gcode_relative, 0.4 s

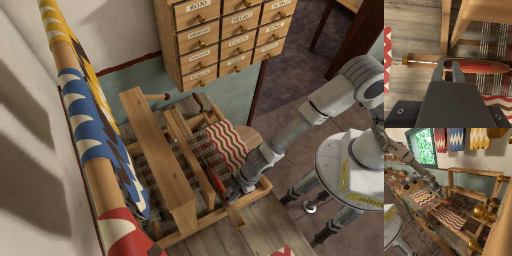R 478 303 1036, 27 26 -93, 70 -71 0, 18. Camera 472 615 1976, 21 -50 -84, -95 -32 -4

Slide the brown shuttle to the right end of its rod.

G91 G1 X66.9 Y-66.7 Z0.0 A0.0 B0.0 C0.0 S14.6
